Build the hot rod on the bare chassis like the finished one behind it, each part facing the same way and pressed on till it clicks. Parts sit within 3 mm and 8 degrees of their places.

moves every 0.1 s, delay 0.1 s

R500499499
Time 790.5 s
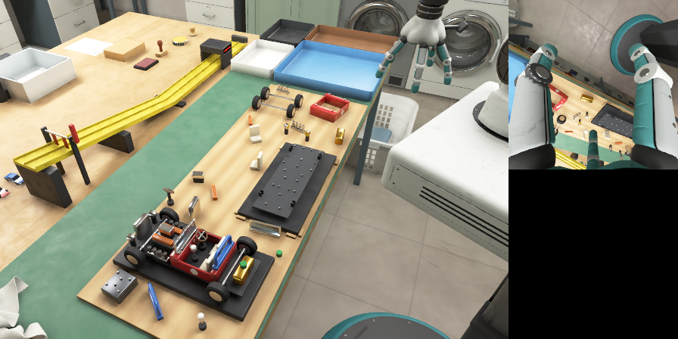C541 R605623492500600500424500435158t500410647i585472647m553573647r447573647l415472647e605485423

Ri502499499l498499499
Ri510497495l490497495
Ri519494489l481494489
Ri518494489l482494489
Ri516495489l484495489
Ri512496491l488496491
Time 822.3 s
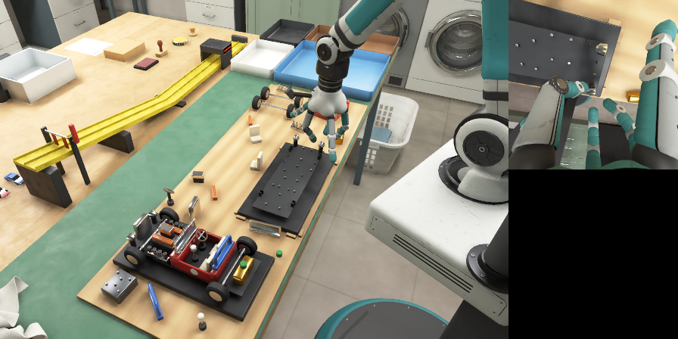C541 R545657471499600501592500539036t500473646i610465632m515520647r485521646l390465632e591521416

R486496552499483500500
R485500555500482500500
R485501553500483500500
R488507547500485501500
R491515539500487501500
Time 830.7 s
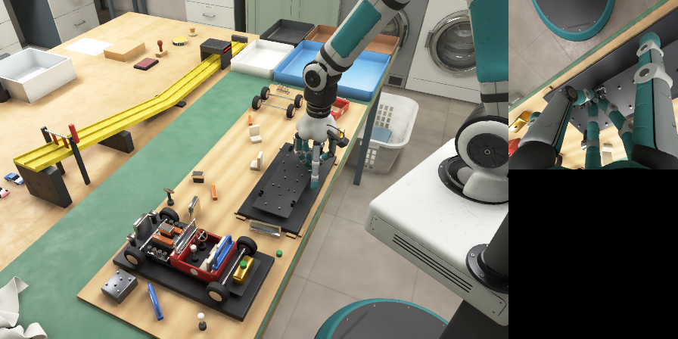C541 R537668453501600497408502539008t500488646i598468641m507510647r493509647l402468641e584523416

R501478505500498501500t500490500i510497493m505508500r495508500l490497493
R500475513500496501500t500489500i508498494m506509500r494509500l492498494
R498483531501490501500m505507500r495507500
R496493549501483501500i504499497l496499497
R495499558501480502500
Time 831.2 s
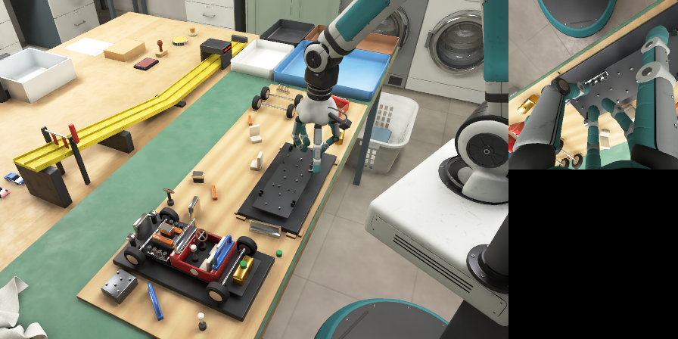C541 R537658462500600498404500529033t500474646i605466636m514520647r486519646l395466636e587523417

R496500559502480502500i504499497l496499497
R496500558503481502500i504498496l496498496
R496499557503480502500i504498496l496498496
R495499557503480502500
R495500557504480502500
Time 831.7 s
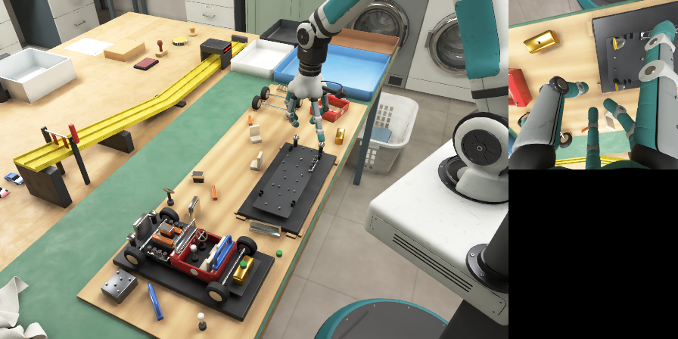C541 R533658494497600500400497491036t500474646i609464633m515521647r485521646l392465633e581531433

R495500558504481502500i504499496l496499496
R496499557504481501500
R496500557504480501500
R496500557504480501500
R496499557504481501500
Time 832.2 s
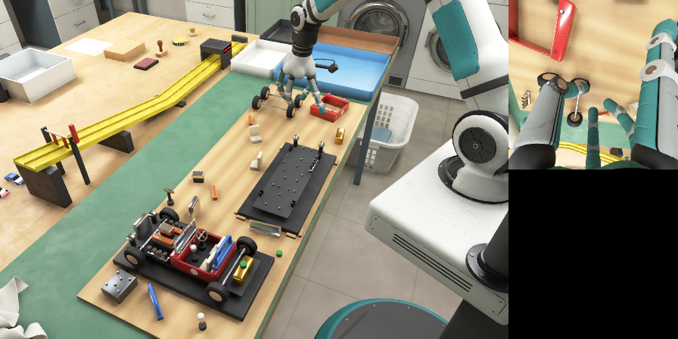C541 R530658526494600503411496455036t500474646i610464632m515521647r485521646l391464633e577544450

R495499557504481502500
R495499556504481502500
R495499554504481501500
R495499547504484500500
R496500540504487500500
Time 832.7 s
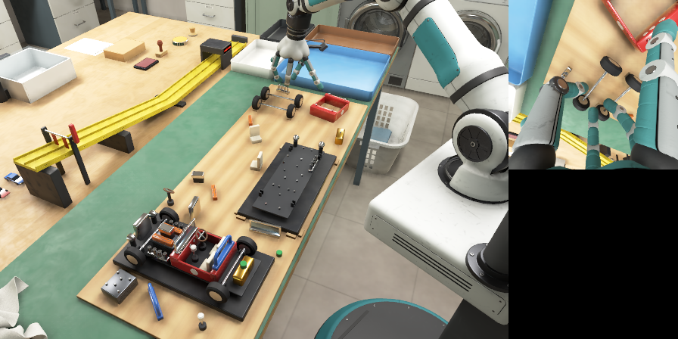C541 R527658556490599506432498426036t500474646i610464632m515521647r485521646l391464633e575567466

R497504532503489501500
R499512521502492501500
R499516511
R500512504501499500500
R500506500
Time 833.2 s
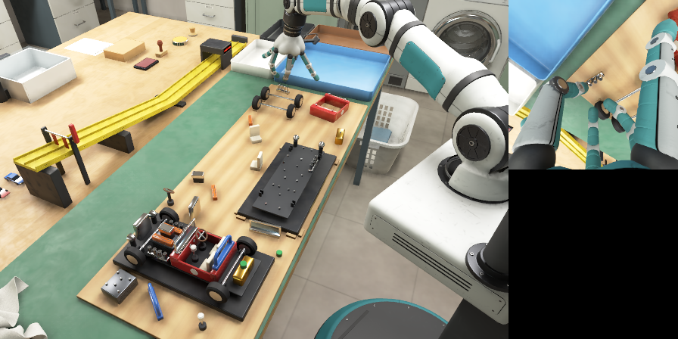C541 R525663569489599507444500417036t500474646i610464632m515521647r485521646l391464633e574585473

hold
hold
hold
hold
R501499499
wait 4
R500499498
hold
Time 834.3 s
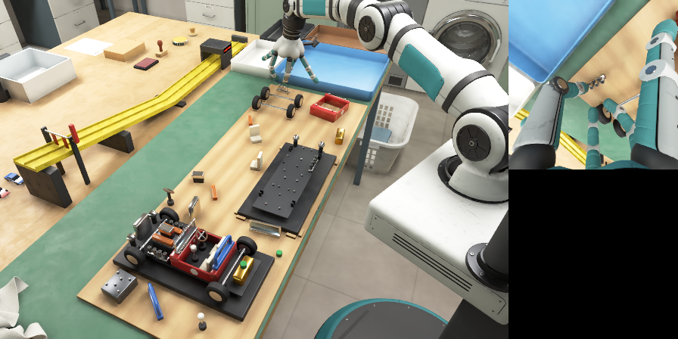C541 R525665569489599508444500417036t500474646i610464632m515521647r485521646l391464633e574584473

hold
hold
R501505499t500502500i503499497m498498500r501498500
R500512500500502501500t500504500m497496500r503496500
R500517500t500504500m497496500
R500517500501501500500t500504500m497495500r503496500
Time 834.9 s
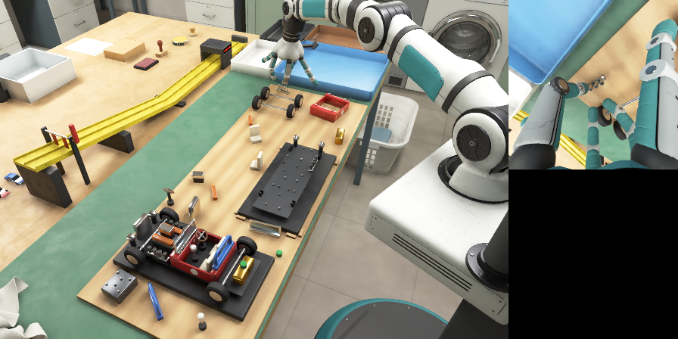C541 R525668569489599508443500418031t500476646i610464632m513519647r486519647l391464633e573587474

R501515499t500504500m497495500r503496500
R501512498t500504500m497495500r503496500
R501508499t500504500m497495500r503496500
R501505499t500504501m496495500r503496500
Rt500504501m496495500r503496500
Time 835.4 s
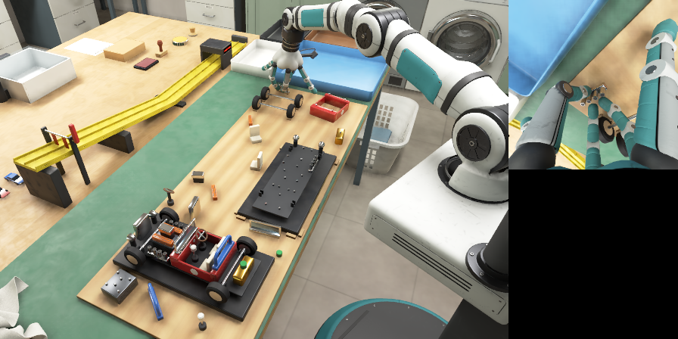C541 R525675569489599509442501418018t500482646i610464632m510513647r490514647l391464633e573589474

Rt500505500m496495499r503496500
Rt500506499m496495499r503495499
Rt500506499m495494501r504495499
Rt500501500m496495502r504495500
R500499499t500504498m497496497r503497498
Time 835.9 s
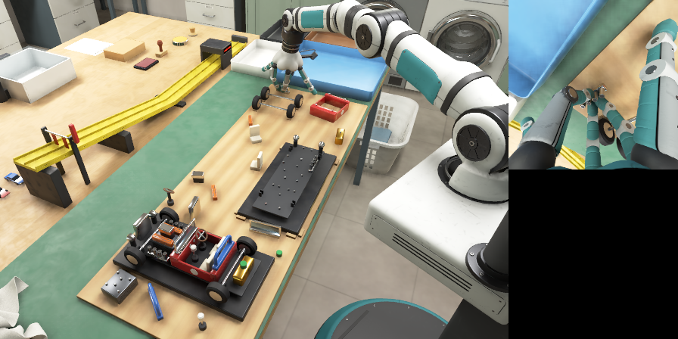C541 R525676569489599509442501418006t500488647i610464632m506507650r493509648l391464633e573590474

Rt500511493i500500499m493491490r507492493l499500499
Rt500519488i497501502m489487485r511488488l502501502
Rt500520487i495502504m488486486r512487488l505501504
Rt500516490i495502504m490487489r510488490l505502504
Rt500512493i497501502m491489492r508490493l505502504
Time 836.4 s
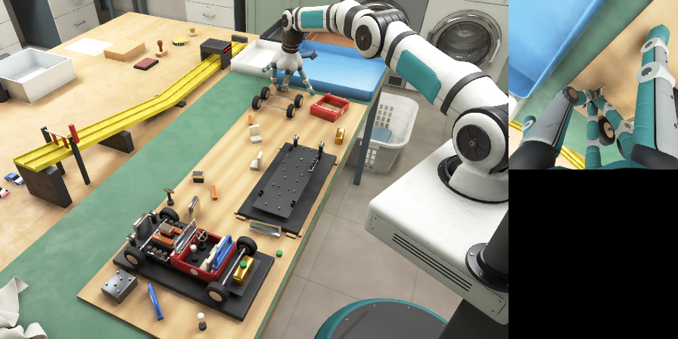C541 R524676569489599509442501418002t500490646i603467638m505506647r494507646l395466636e573590474

Ri499500501l505502503
Rl504501503
Rm491489491l503501502
Ri501500499l504501502
Rl502500501
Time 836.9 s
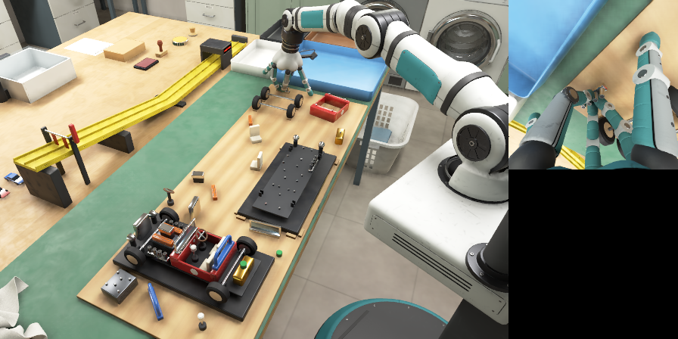C541 R524676569489599509442501418003t500490646i599468640m505506647r493507647l400468640e573590474

Rl502501501
R501498499l504501502
R501492499
R501485499
R501476497500501500500m491490491r508489492l503501501
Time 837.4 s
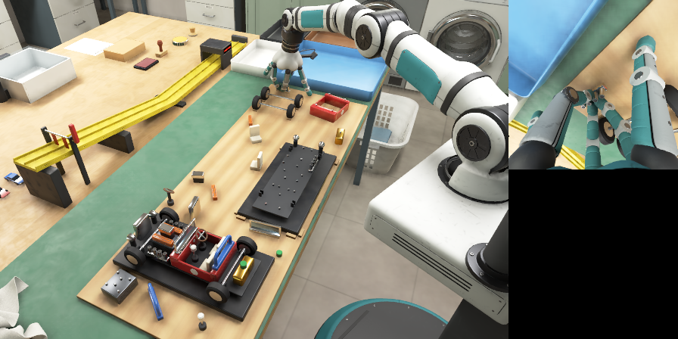C541 R524674570489599509442501418003t500490646i595469643m505506647r493507647l406469643e573588474

R501470493499502500500
R500464483499506500500l503501501
R499464472499510500500
R498473461500515500500t500513492m490489491r509489491l502501501
R499486454499518499500t500515490m489488490r510487490
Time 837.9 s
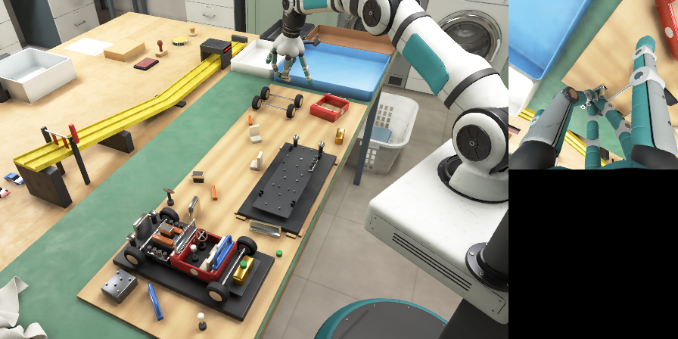C541 R524659563490599509435500424003t500490646i595469643m505506647r493507647l410471644e574571468

R498493448498520499500t500517489m488486489r511486489
R497496444499522500500t500518488m488486488r512486488
R496498439499524500500
R497500438499524500500
R497500438499524500500
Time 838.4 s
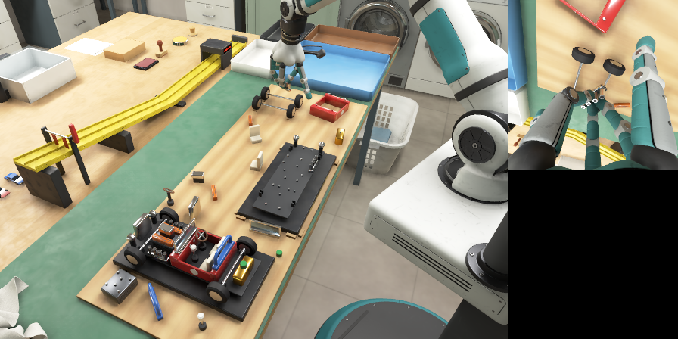C541 R523655535494599511411499454002t500490646i595469643m505506647r494507646l411471645e575546450

R498500439499524500500
R498500439499524500500
R497499439499525500500
R497499439500525501500
R497499439500524501500
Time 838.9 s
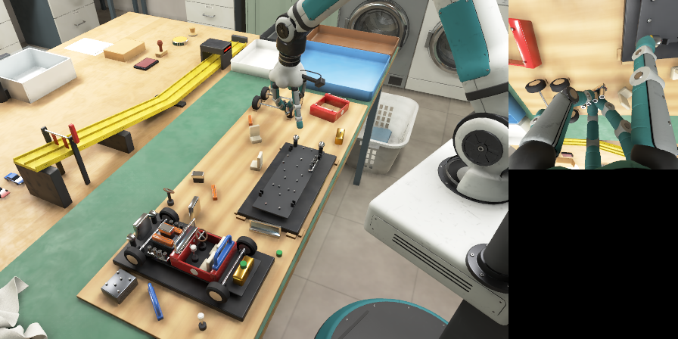C541 R521655498499599513400499503002t500490646i595469643m505506647r494507646l411471645e577530428

R498499440500524501500
R497499441500524501500
R497502447501522501500
R498507456501518500500
R500514471500512500500
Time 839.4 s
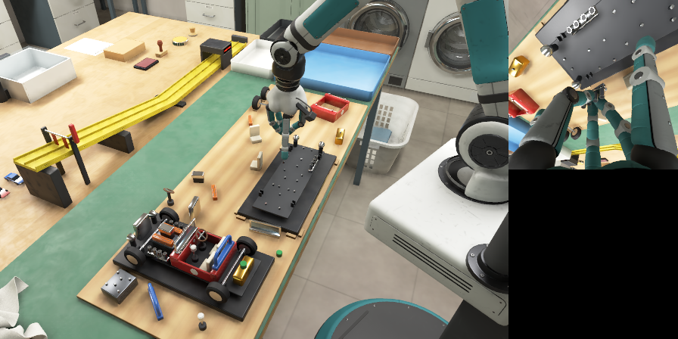C541 R519656467503599515410496544002t500490646i595469643m505506647r494507646l411471645e579525415

R501519487
R502518497t500515491m489488490r510487490
R502512500t500512493m490491492r508489492
R502506500
Rr509489492
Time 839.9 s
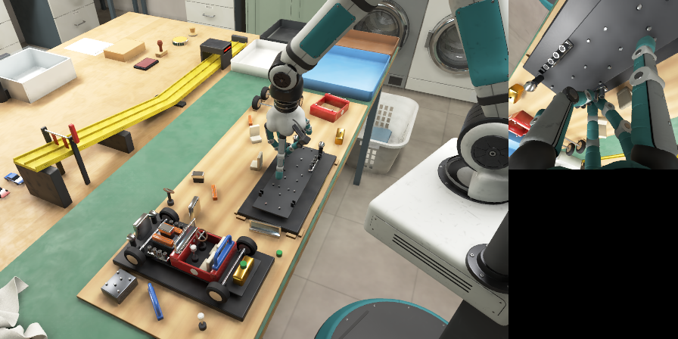C541 R519664462505599515414497550002t500490646i595469643m505506647r493507646l411471645e575527416

Rm492489492
hold
hold
hold
hold
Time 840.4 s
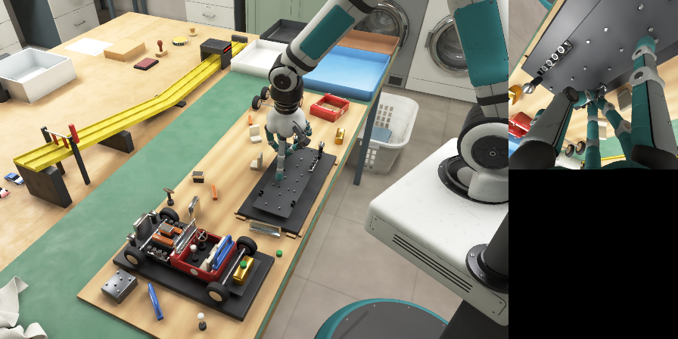C541 R519665462505599515414496550002t500490646i595469643m505506647r493507647l411471645e574527416

Rm490489491
R501499501
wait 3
R502501500500502499500
R502503501
R501505501500501499500
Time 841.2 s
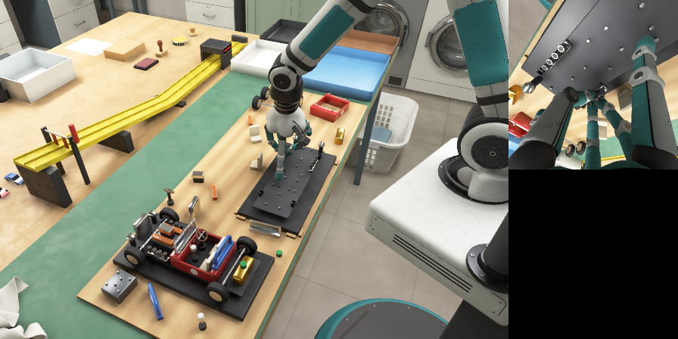C541 R519665462505599515414497551002t500490646i595469643m505506647r493507647l411471645e574527417

R501505500
R501505499
R502507499t500514492m488488490r510488491
R502508500t500515490m487487488r510487490
R502509500t500518488m489485488r512486489
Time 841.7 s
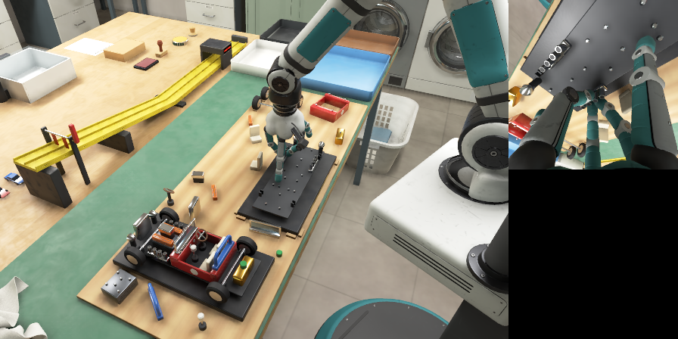C541 R519666462506599515415498552002t500490646i595469643m505506647r493507646l411471645e572528418

hold
hold
R502503500
R502498500
R502495500
